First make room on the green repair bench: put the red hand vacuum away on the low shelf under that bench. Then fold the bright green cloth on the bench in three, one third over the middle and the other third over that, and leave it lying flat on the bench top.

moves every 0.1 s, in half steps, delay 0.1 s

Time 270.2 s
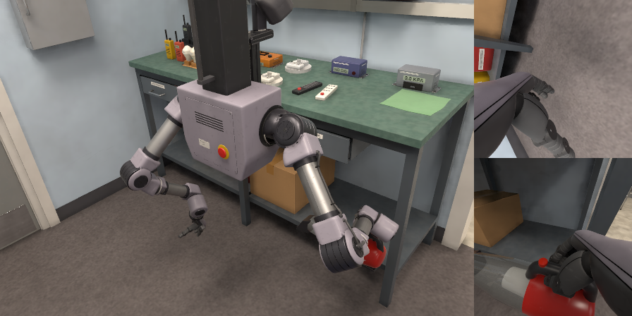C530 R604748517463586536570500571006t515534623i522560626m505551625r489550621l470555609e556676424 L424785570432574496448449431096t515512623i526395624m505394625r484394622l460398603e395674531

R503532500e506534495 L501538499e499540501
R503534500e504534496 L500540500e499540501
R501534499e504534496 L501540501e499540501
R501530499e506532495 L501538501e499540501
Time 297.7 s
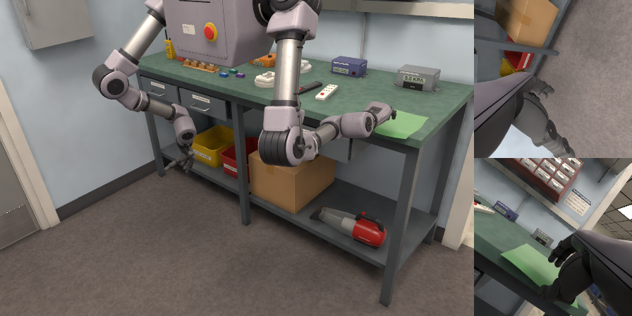C530 R608639532540577550549436559043t515517624i523576626m505576626r487576622l466577609e519603440 L424694569432574496448449431096t515512623i526395624m505394625r484394622l460398603e394585531

hold
hold
R500514503509500495500
R498528507518500487500
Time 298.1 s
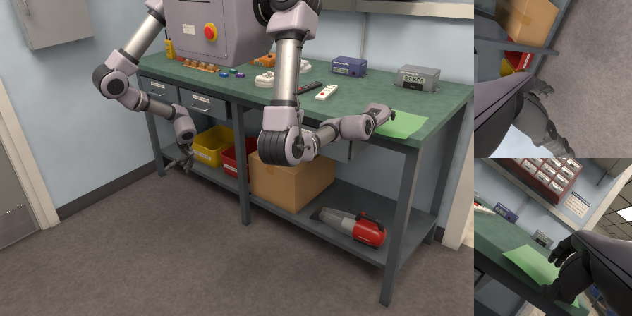C530 R608640532541576551548435559042t515518624i523575626m505575626r487576622l466577609e519603440 L424694570432574496448449431096t515512623i526395624m505394625r484394622l460398603e394585531

R497536503521504484500
R496534498519508483500
R498532491519512483500
R499530490518514481500
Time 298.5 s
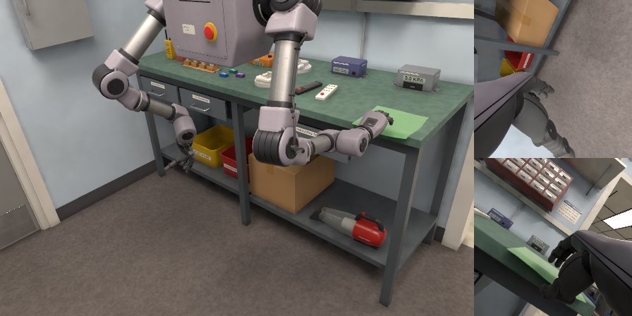C530 R608645533549564559542423548042t515518624i523575626m505575626r487576622l466577609e516606446 L424694570432574497448449431096t515512623i526395624m505394625r484394622l460398603e394585531

R507518502511510488500 L500500500
R518508517
R527500527
R527500527
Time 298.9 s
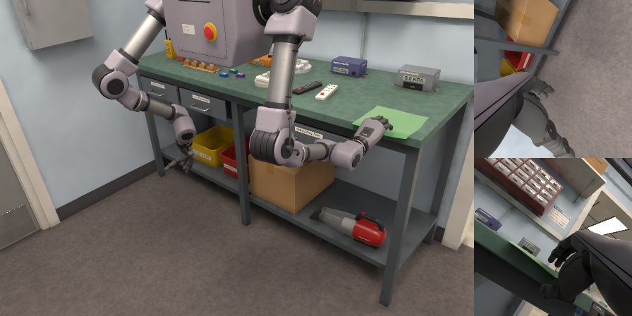C530 R610649533559554561537416539042t515518624i523575626m505575626r487576622l466577609e515609452 L424694570432574497448449431096t515512623i526395624m505394625r484394622l460398603e394585531

R523500525
R519500521
R511498512
hold
